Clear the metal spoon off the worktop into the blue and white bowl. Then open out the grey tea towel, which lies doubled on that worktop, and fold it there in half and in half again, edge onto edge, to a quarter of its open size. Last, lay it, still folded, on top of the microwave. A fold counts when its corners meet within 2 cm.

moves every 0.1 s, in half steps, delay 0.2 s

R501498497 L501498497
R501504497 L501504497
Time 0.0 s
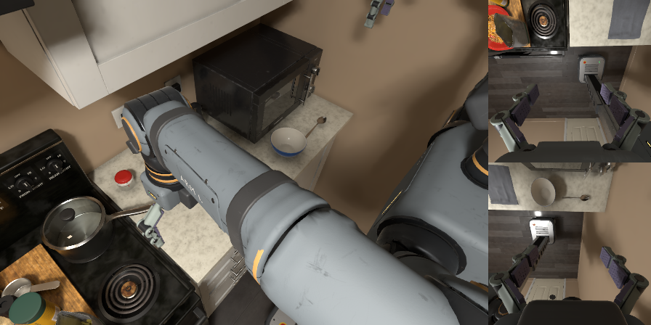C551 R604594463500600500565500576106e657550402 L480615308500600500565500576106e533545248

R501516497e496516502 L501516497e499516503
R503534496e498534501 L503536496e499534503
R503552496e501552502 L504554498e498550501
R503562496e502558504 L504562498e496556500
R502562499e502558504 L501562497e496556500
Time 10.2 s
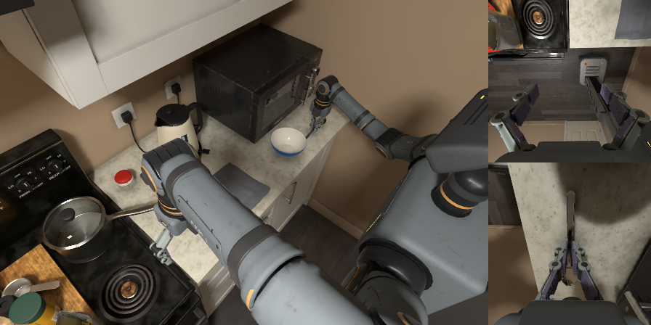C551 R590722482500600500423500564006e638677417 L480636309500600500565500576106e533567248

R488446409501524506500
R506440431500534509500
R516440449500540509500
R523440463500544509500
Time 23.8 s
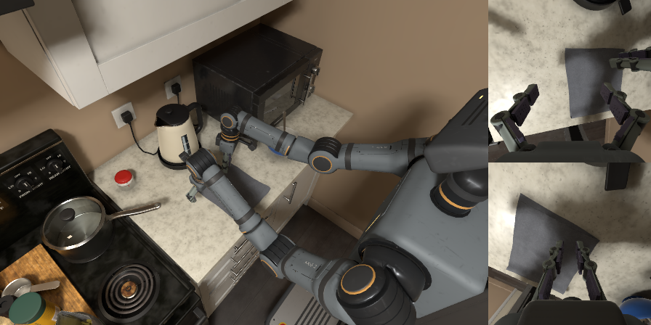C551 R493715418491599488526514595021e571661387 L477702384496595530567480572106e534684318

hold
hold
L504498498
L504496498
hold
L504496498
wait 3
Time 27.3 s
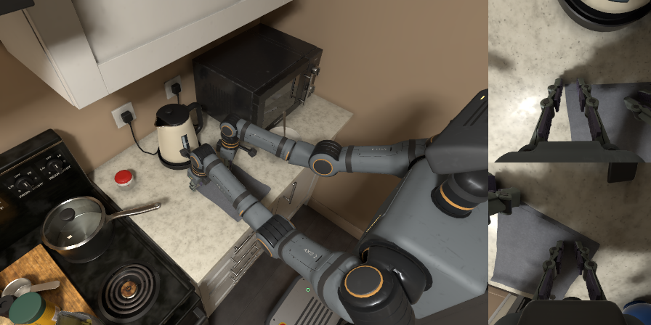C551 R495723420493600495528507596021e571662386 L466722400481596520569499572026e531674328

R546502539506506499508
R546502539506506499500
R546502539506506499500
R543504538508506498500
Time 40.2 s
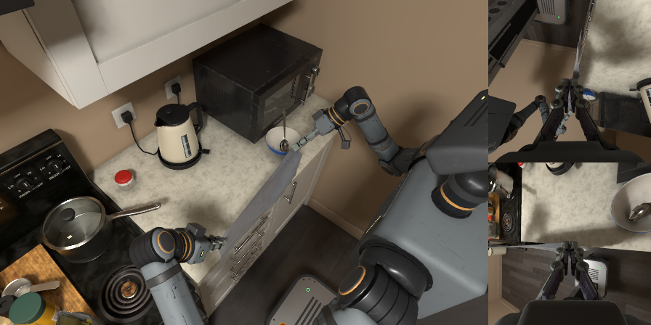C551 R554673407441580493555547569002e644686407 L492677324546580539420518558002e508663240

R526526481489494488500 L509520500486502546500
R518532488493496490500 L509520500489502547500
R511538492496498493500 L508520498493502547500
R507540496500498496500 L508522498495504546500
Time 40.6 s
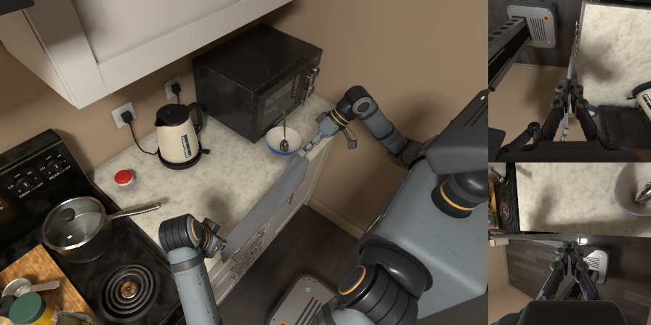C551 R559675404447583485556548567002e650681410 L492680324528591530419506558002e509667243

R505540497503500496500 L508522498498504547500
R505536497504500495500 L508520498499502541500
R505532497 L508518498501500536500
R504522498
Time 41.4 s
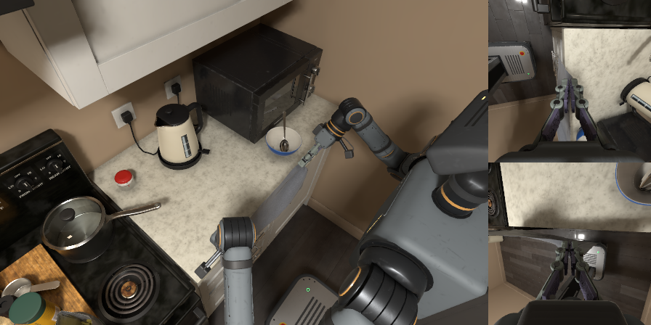C551 R560687402452586483557545568002e650689400 L494687324485595526425472560002e515671239

hold
hold
hold
hold
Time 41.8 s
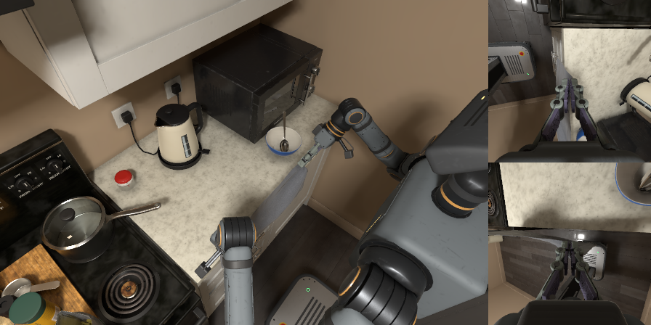C551 R560687402452586483558545568002e650689400 L494687325485595526425472560002e515672240

hold
hold
hold
hold
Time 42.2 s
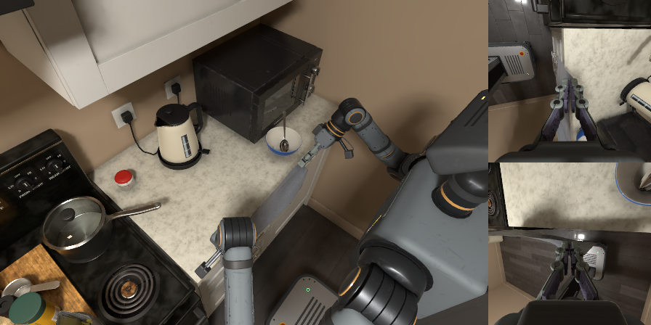C551 R560687402452586483557545568002e650689400 L494687325485595526425472560002e515672240

R482500512506502503500 L486502508505498509500
R459502526514504509500 L469506519509496518500
R434506542521506514500 L451510531514496526500
R420510549525506514500 L438512537517494532500
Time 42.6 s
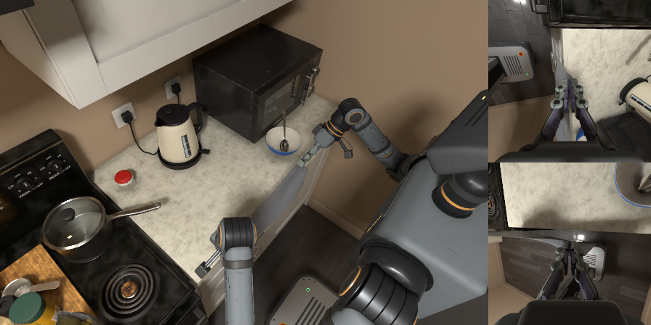C551 R559687403451586485557545569002e649690399 L493687325483595527425470559002e515672240

R412514556528506510500 L432518543518494534500
R412520556526504502500 L432526543517492532500
R412530556520500491500 L432536543517490527500
R411538554516494483500 L431544541514490522500
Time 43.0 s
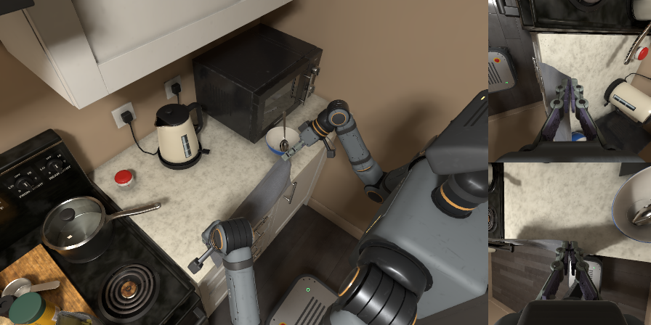C551 R545689412445583497556540573002e629699385 L483690332467588534430453553002e522682246

R410546552512490476500 L435552539512490514500
R412552551507488471500 L438556537509492509500
R419554548507488471500 L444558535510492506500
R427554546509490475500 L449556532
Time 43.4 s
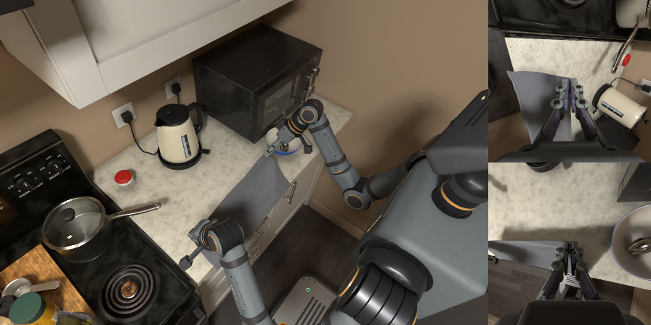C551 R530696421453588501556529577002e607696377 L471698339456581538433442546002e532693257

R437552540512492480500 L457552530506496503500
R445550536512494484500 L462548527504496503500
R450550533513496486500 L465548528503496501500
R453552534515496490500 L465548528
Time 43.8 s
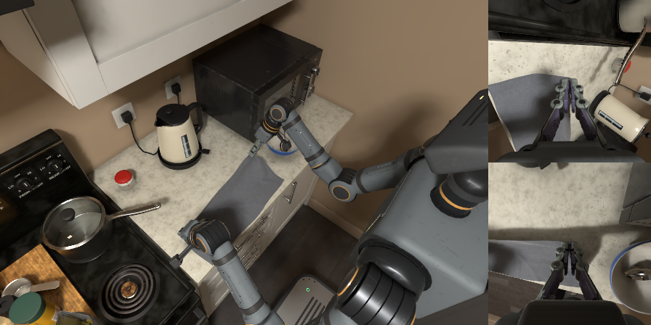C551 R518706428467594503555517582002e594689380 L462708344454579540432439542002e537697265

R453552534516496492500 L465548528503498501500
R454552533516496492500 L465546528503498501500
R457548530514498492500 L468544526
R464542526514498492500 L473538521503498501500
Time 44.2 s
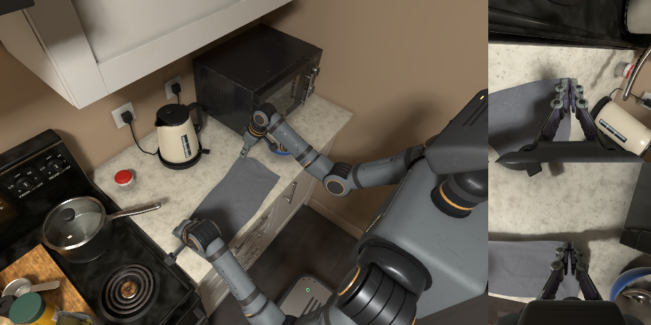C551 R510713433473596508554509584002e587684382 L457715348453579540432439540002e538699272

R477528517510498497500 L483524516
hold
L499500503
hold
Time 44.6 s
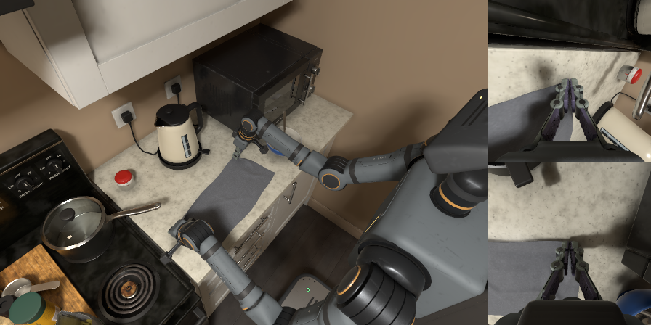C551 R503721438477596514553500585002e583679384 L452722352453579540431439539002e537699276

L502500499
hold
hold
R501498502
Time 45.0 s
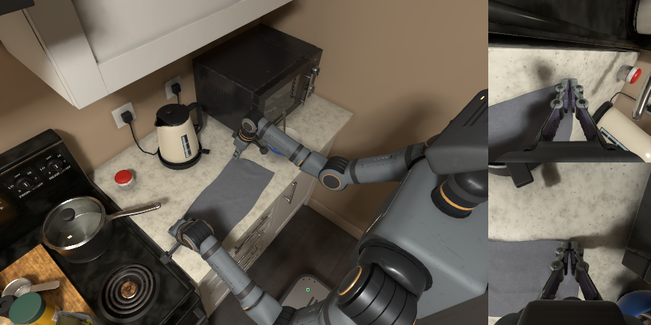C551 R503722438477596515553500585002e583679384 L451722352453578540431438539002e537699277

hold
hold
hold
R502498499
hold
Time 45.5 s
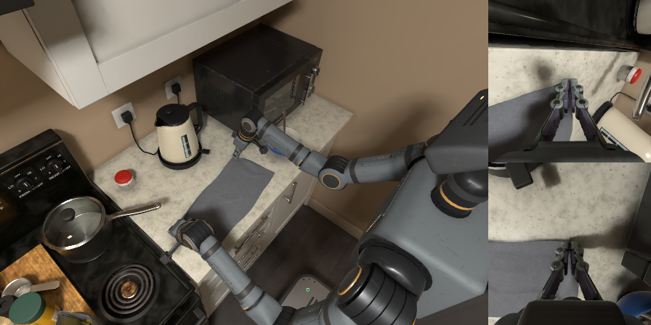C551 R503722438477596515553499585002e583679384 L451722352453578540431438539002e537699277

hold
R500496500500500500521 L502494499499500498510
R501490502500500500529 L502490499499500498520
R505476497 L502486499
R512460493500500500530 L502484499500500500516
R520446487498504501500 L508482494
R527440483496510500500 L513476491
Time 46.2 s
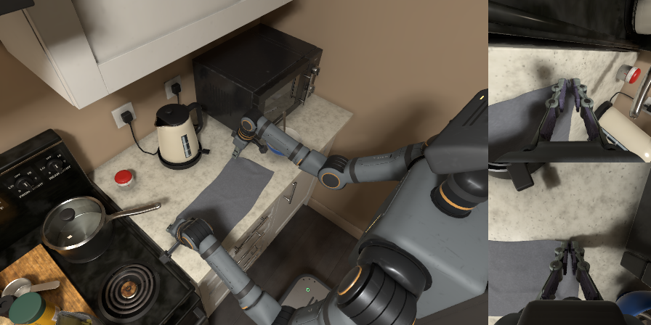C551 R503720439477596515553499585008e582678385 L451721352453579540431439539019e537698277

R531450481488522499500 L518472486500500500503
R533468480482532500500 L518470488
R534486482478538501500 L519470485499500498500
R534494484478540501500 L522472486498500496500
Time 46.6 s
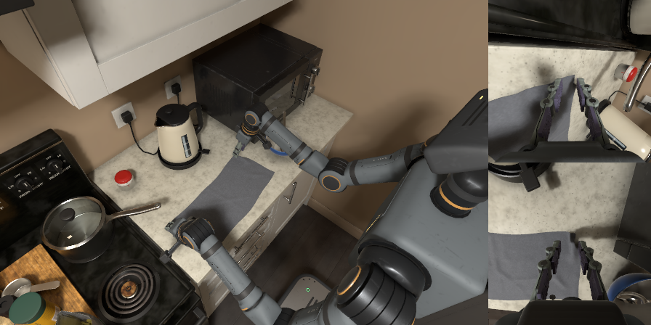C551 R505713437477596515555501583032e583680383 L452719351453579540431439539026e536698275

R534496482478540501500 L525472482497502495500
R533496480478540501497 L527474483498502492500
R533498480478540501500 L527480483496502488500
R534498482478540501500 L530486484496504484500
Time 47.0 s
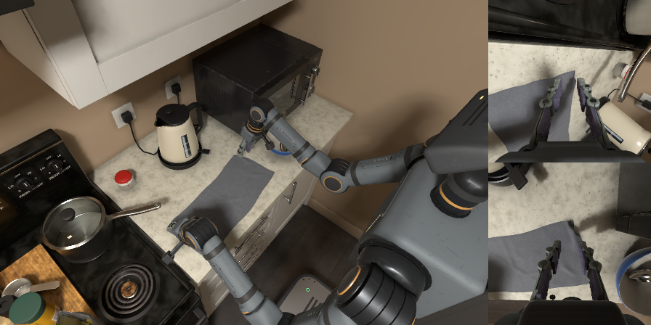C551 R511710433479597507573511567032e585681383 L456714349454580540430440539028e536698273

R533500485477540503500 L531488486494504480500
R534500482477540503500 L531490486493506479500
R534500482477538503500 L531492486493504479500
R534498482477538503500 L531494486493506479500
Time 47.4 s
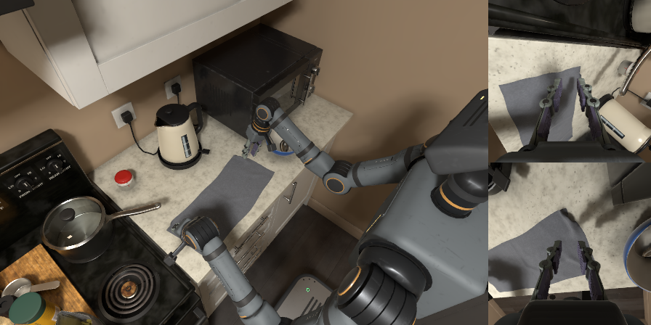C551 R516710430479598500587519546029e588684384 L461711346461584539426447542028e533697270

R534500482474538502497 L531496486493504479500
R534500482474538502500 L530496484493506479500
R534502482472536503500 L531498486493506479500
R534504482472536503500 L531500486493506479500
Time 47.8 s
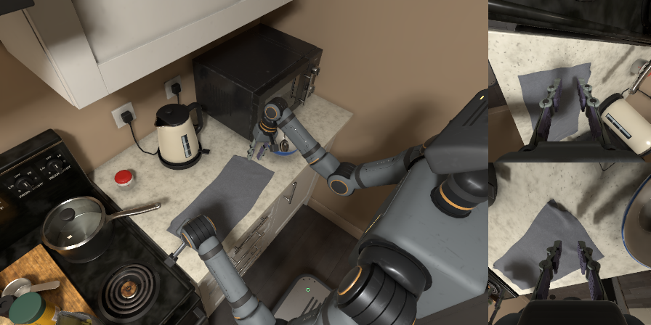C551 R521710427476597492594526522029e593687385 L465710344473589536422458546028e530695269

R532504483471534502500 L531502486493506479500
R533504485471534502500 L531504486493504479500
R533506485470534500500 L531506486496506480500
R532506483470534498500 L531508486496506480500
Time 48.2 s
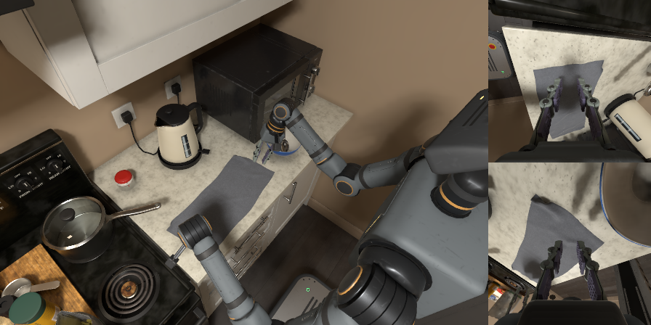C551 R527711424471594482596529498026e600690386 L470710341485593533419469550028e527694268

R532508483469536494500 L532510483496506480500
R530508484468536492500 L532510483495506478500
R530508484468536490500 L530510484496506480500
R530508484469534489500 L527508488497504481500
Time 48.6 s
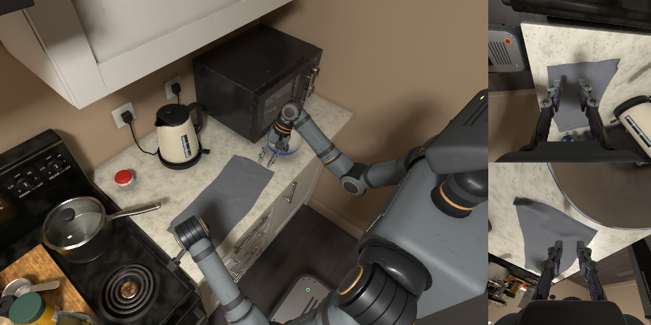C551 R531712422468591474594527477026e607692389 L475712339496595532418479553028e526693267

R530508484472532490500 L526506489496504484500
R528508485476530493500 L524506490496504484500
R519504490482520496500 L518504491
hold
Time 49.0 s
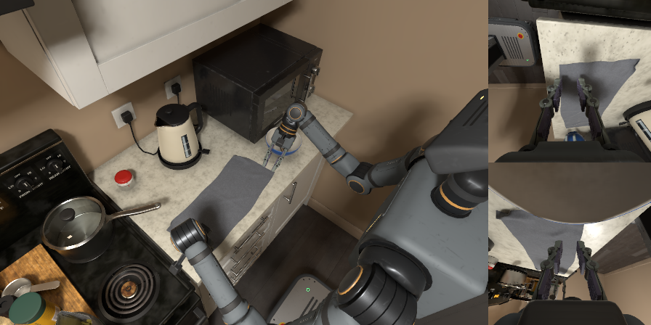C551 R536713420467587465588515454026e613694391 L479714337508595529417490555028e525692266

hold
R502500499500500500500
hold
hold
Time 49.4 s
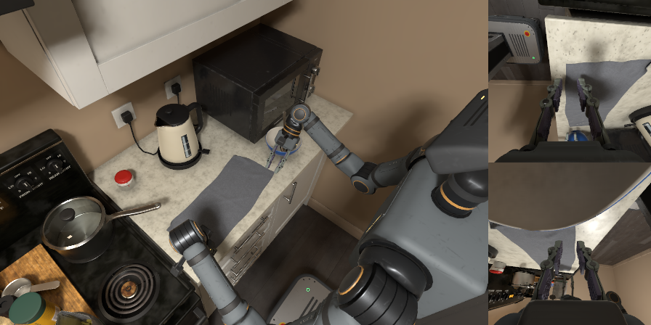C551 R538714418465585460582508443026e617694392 L482714336514595528418495557028e525692266

R500514500501500493500 L505514504496500497500
R498528501500500484500 L505528509492500498500
R496536502501500481500 L505536509491500496500
R498534501501500486500 L502534508
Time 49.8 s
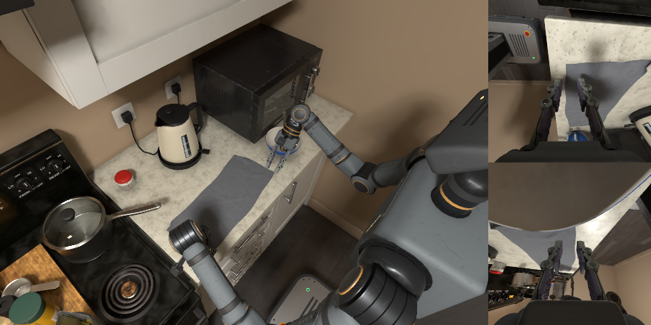C551 R538715418465585461582507443026e617694391 L482715336514595527418496557028e525692266

R500528500502500492500 L502528504
R504524498 L503524501498500501500
R504514498
L504506498
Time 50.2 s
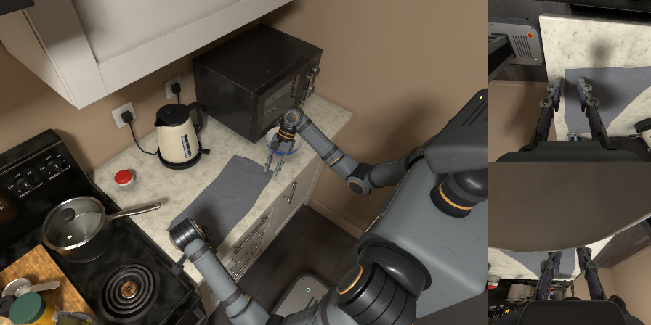C551 R538721419473588461582500443026e612694390 L482721338516596524418500557028e528694271

hold
R500504500499500498473 L502506499499500498472
hold
hold
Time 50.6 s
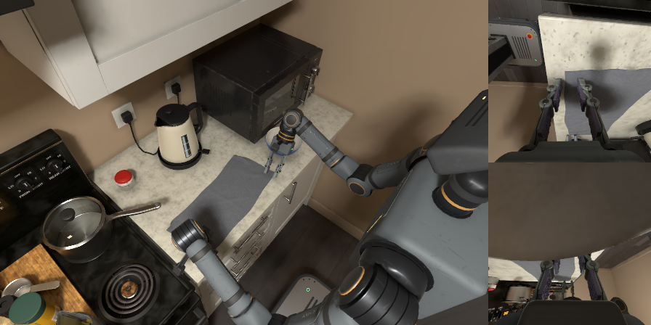C551 R538722418473588462583501444026e612694389 L482722338515596523418499557028e529695272

hold
hold
L503504496
hold
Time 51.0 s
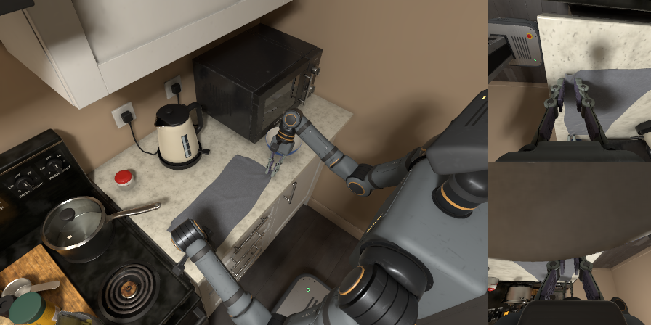C551 R537722419473588461583500444005e612694389 L482722338515596523418499557010e529695272

hold
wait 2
R496480505501500506500 L494482501505498502500
R487458509499498512500 L487462505511498503500
R477436517500498518500 L477440512517498507500
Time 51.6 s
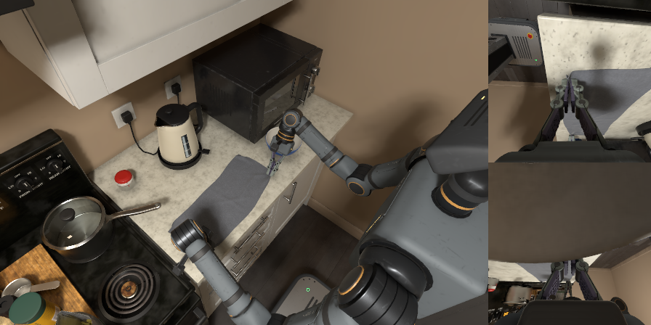C551 R538723418474588461583500444002e612694389 L482723338516596523418500557002e529695272

R469428519499498519500 L473432517517498507500
R459430526500498518500 L464432521514498506500
R450436533501498515500 L455436526511498503500
R441454538507500512500 L445450534
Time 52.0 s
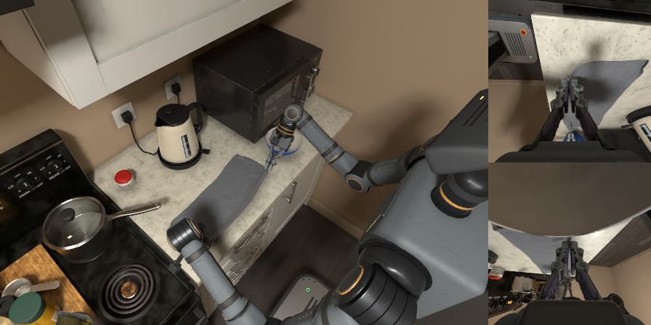C551 R534715421467586461583506444002e611692392 L479715339513594530417493556002e525692269

R435472539511500512500 L439466539
R434496537518502513500 L437490540497500499500
R437512536524502512500 L439508539493500499500
R446526531528502506500 L446524535491500500500
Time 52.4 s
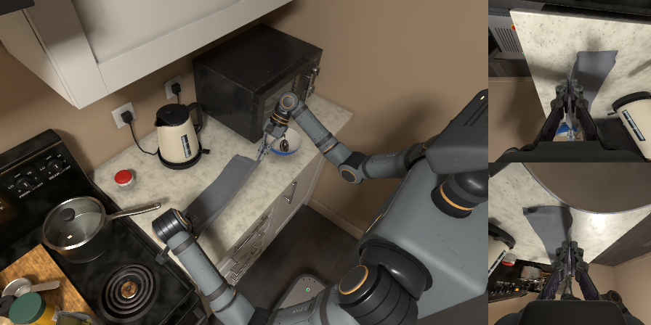C551 R525706427461584462583514445002e604687397 L470707345512593535417490555002e518688275

R452534525529504496500 L453532532492500502500
R460538519530506484500 L463536524
R465540514532506474500 L470538520497498504500
R468540512527506465500 L476540515500498504500
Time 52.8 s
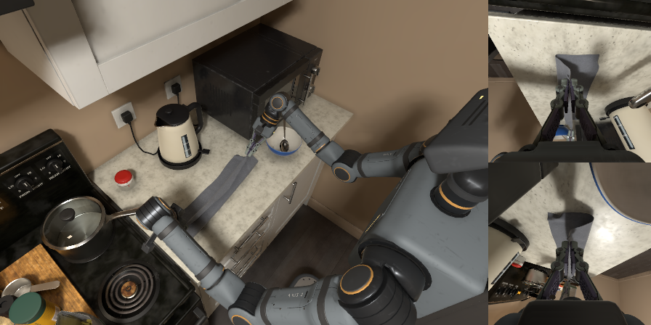C551 R515710432458587474582524447002e597684396 L460709351513594531417494556002e514684288

R472540511521508459500 L478540514
R473538510512508459500 L480540513503500505500
R480534509508506464500 L482536512503500505500
R488522507 L489524508
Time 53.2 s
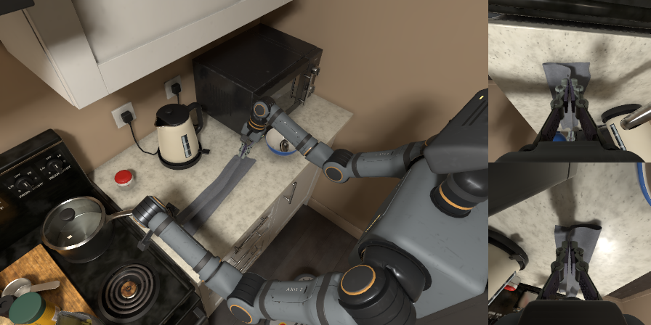C551 R509717435473596488583517448002e587678392 L455716354512595530417493555002e513683292

R497510504503502489500
L502500499
R505498497 L505498497501500502500
L504498498
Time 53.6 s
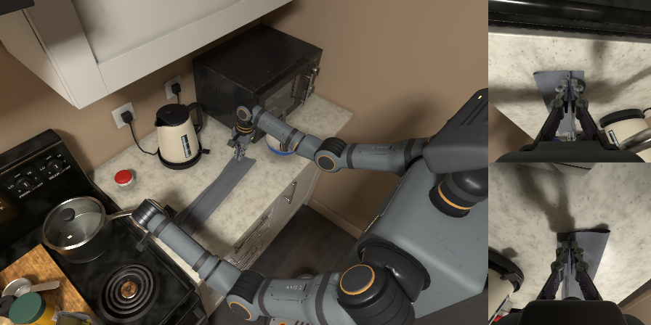C551 R505721437489599492584505446002e579668394 L452721356510594531417491555002e513682294

hold
hold
hold
R505498497
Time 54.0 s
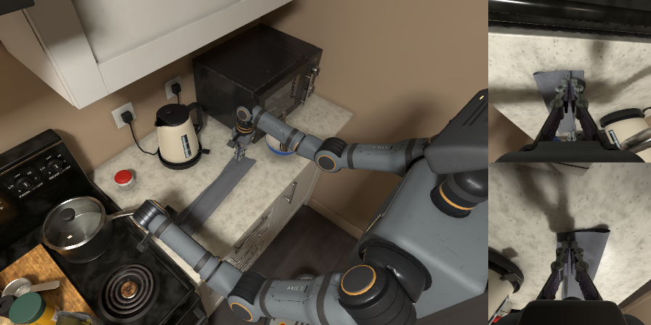C551 R505721436489599493584505445002e579668394 L452721356509594532417490555002e514683293

L503496501
hold
hold
hold
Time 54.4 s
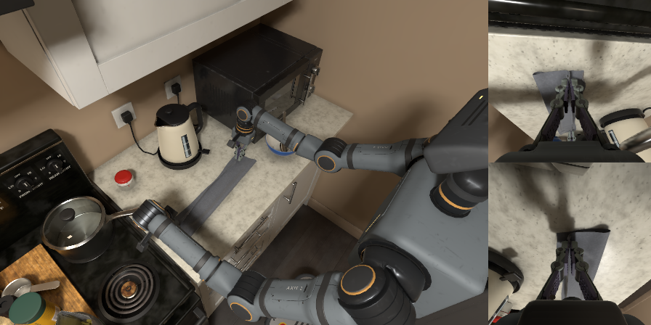C551 R505721436489599493584505445002e579668394 L452721356510594532417490555002e514683293

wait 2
R499490503504500507518 L496492502504500507518
R492484506509500513525 L489486506509500513524
R488474511514500522500 L488478507517500523500
R489466508514500522525 L489474506523500526523
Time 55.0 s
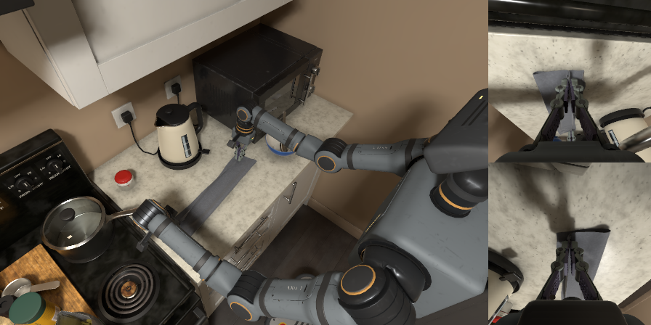C551 R505721436489599493584506445002e579668394 L452721356509594532417489555002e514683293

R497456504506500511500 L496470505524502528500
R507452496497498495509 L499468503521508527503
R519448490494492485500 L504472500509520525500
R529448487497484486500 L508478498497530520500
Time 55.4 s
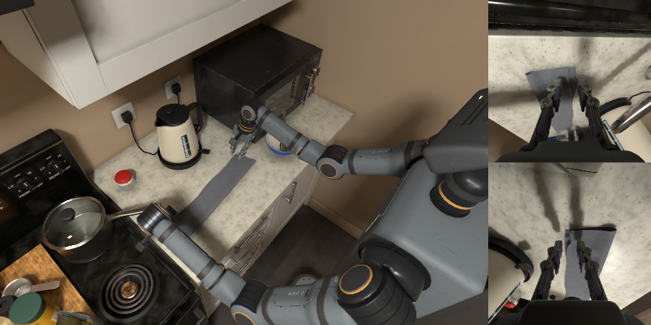C551 R503717438478598500582518446028e582674391 L450717357496591542420472553027e516686287

R534450484505476497500 L512482496486536516500
R539454484513468507500 L513482495481538515500
R541458483518464513500 L513484495480538513503
R541460483520464516500 L512486493480538513500
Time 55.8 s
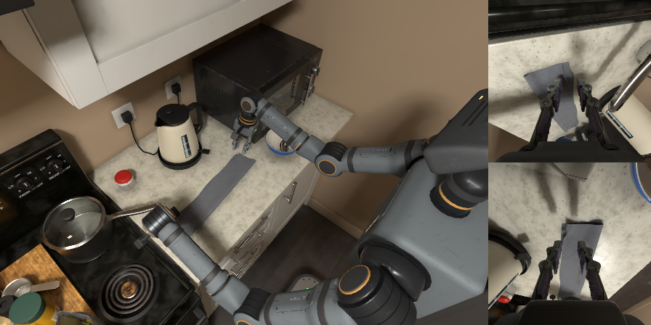C551 R506709436484599497586512450030e580671392 L450714357491589545430462561028e517687285

R540460481521464518500 L508492494482538514500
R540462481521464518500 L506496494484540513500
R541460483520464516500 L504498495486540512500
R543460486522462516500 L503500496486542512500
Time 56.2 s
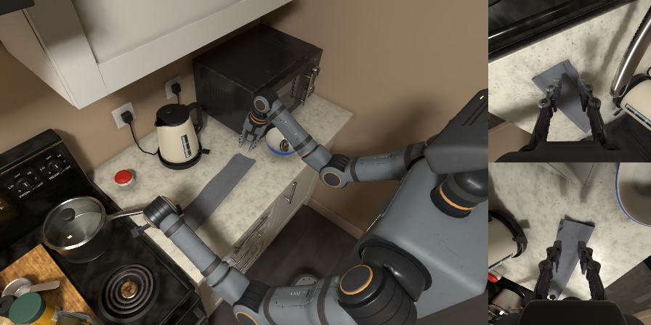C551 R513701433475597504593525472030e585680386 L452712356493593536451465580031e517686289

R543462491522462516500 L503500494486542512500
R545464492521460514503 L503500496486542512500
R548464497522460511500 L504498495486540512500
R551466502521460509500 L504498495486540512500
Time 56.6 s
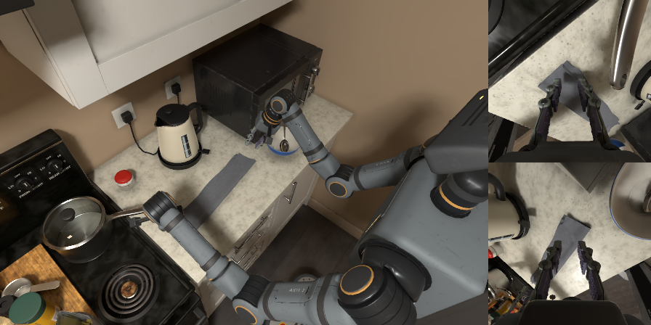C551 R519695431464593510593536496030e591687381 L452712355494595530475470592031e517685292

R552468509522460507500 L503500494486540512500
R553470510521460505500 L504498495486542512500
R555472514522460504500 L503500496487542514500
R555472514522460502504 L503498496487542514500
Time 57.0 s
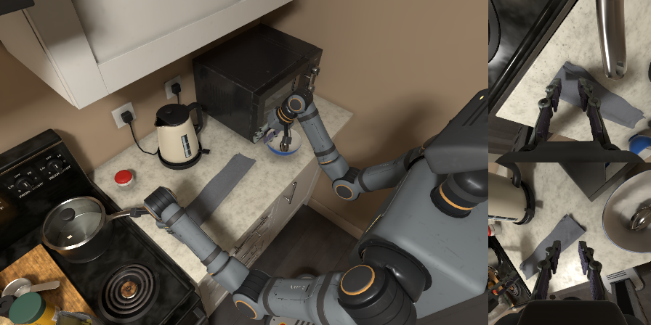C551 R526690431457589512589541519033e599691383 L452712355494597524496476597031e517685295

R555474514522460499500 L503500494487540514500
R555474514521460498500 L503500494486540512500
R553474515520460496500 L503500494486540512500
R553474515520460496503 L503500494486540512500
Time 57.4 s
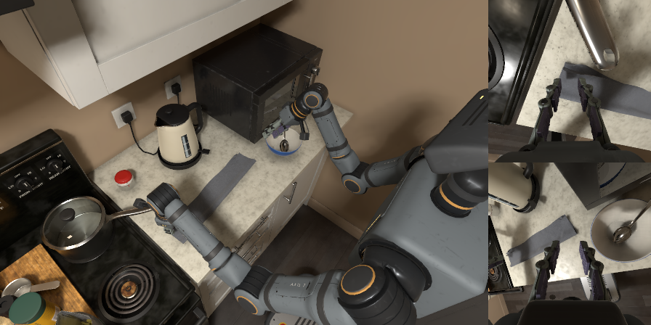C551 R535685433452587513581539544037e609692391 L452712354492598518521484596031e518685297

R550476514519462497500 L504500495486538512500
R547478511517466498500 L504502495488534511500
R533486507511476499500 L504500495492524506500
hold
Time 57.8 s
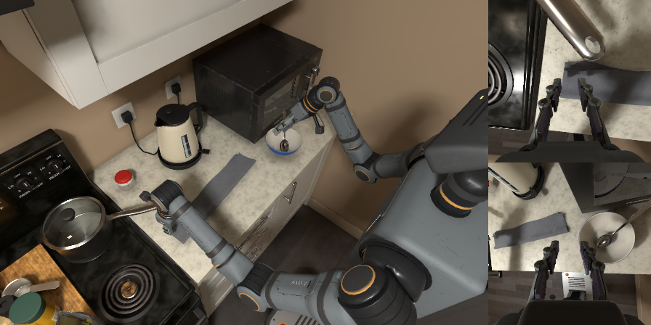C551 R544681436451586512567529568040e622690402 L453713353488599512546495588031e519685299

R506496499 L501498497498504501500
hold
hold
hold
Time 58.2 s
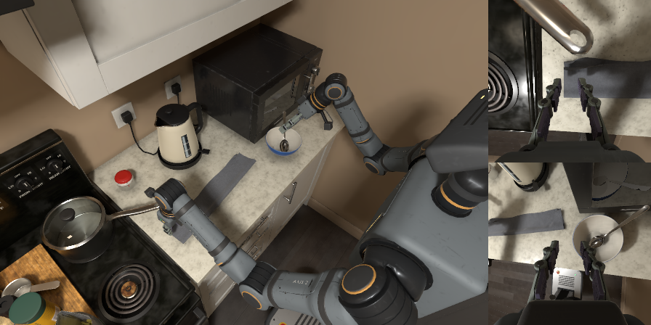C551 R548679437450586511560525576040e630687407 L453713353486599510556500583031e520686300

hold
hold
L503498496
hold
hold
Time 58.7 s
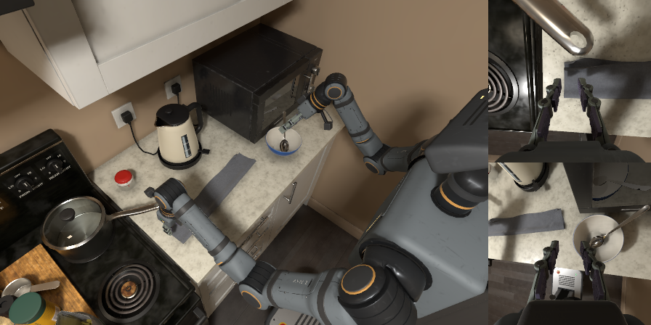C551 R548679437450586511560525576040e630687407 L453713353486599509556500583031e520686300

hold
L490514503
L479532511
L475542513
L480542513
L489536506
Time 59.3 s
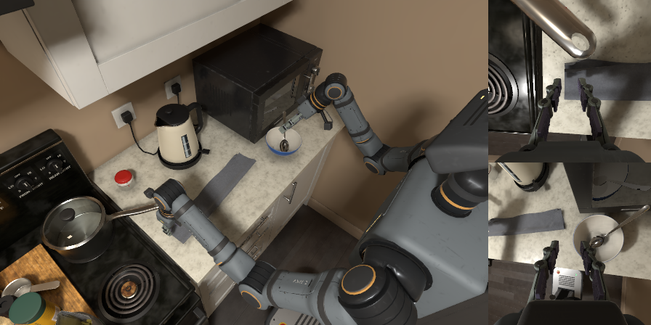C551 R548679437450586511560525576040e630687407 L452714353486599509556500583031e520685300

L496530502
R504498498 L502520499
hold
L502506499501500502469
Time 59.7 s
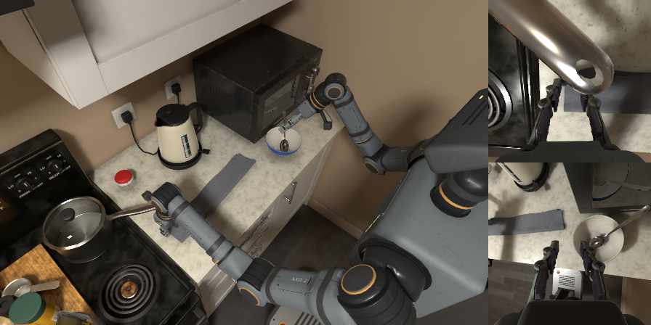C551 R548679437450586511560525576040e630687407 L449722355487599509556500583031e519684302

hold
L501506497
hold
hold
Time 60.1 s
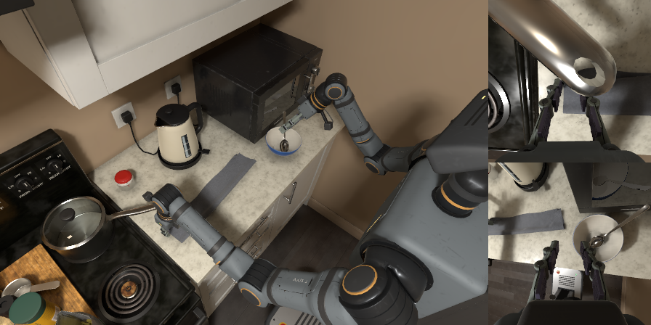C551 R549679437450586511560525576040e630687407 L449722356486598510556500583029e520685301

hold
hold
hold
hold
